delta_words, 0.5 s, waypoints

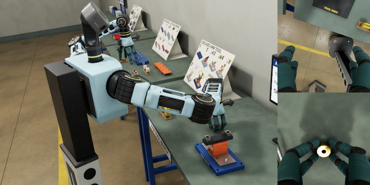R 284 790 1295, 0 100 1, 25 1 -97, 17, tips 19 -16 131, 19 18 131, -19 19 131, -19 -20 131. L -122 526 1703, 0 100 0, 52 0 -85, 112, tips 19 66 131, 19 -66 131, -19 -66 131, -19 66 131. Base. Camera 807, -5 40 92, 99 12 0

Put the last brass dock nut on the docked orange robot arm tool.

R right 0 close 15t500509500i500493500m500496500r500502500 L right 0 tipaway 0 B500500500
